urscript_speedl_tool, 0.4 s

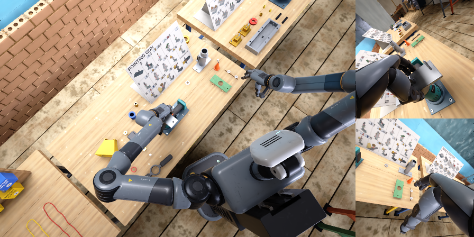R 385 1045 501, 0 100 0, -48 0 88, 96, tips 17 -13 122, 29 106 123, 6 107 125, -18 107 121. L -67 1146 361, 1 100 1, -65 1 -76, 48, tips 17 -14 124, 27 -79 125, 6 -78 125, -14 -43 57. Base. Camera 1302, 0 96 29, 100 0 0

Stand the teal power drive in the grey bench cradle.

speedl(in_tool([0.000, 0.000, 0.000, 0.00, 0.00, 0.00]), a=5) # right
rq_move(0) # right
set_thumb([0.000, 0.000, 0.000]) # right
set_index([0.000, 0.000, 0.000]) # right
set_middle([0.000, 0.000, 0.000]) # right
set_ring([0.000, 0.000, 0.000]) # right
speedl(in_tool([0.001, -0.001, 0.022, 0.00, 0.00, 0.00]), a=5) # left
rq_move(166) # left
set_thumb([0.000, 0.000, 0.000]) # left
set_index([0.000, 0.000, 0.000]) # left
set_middle([0.000, 0.000, 0.000]) # left
set_ring([0.000, 0.000, 0.000]) # left
set_base([0.000, 0.000, 0.000])
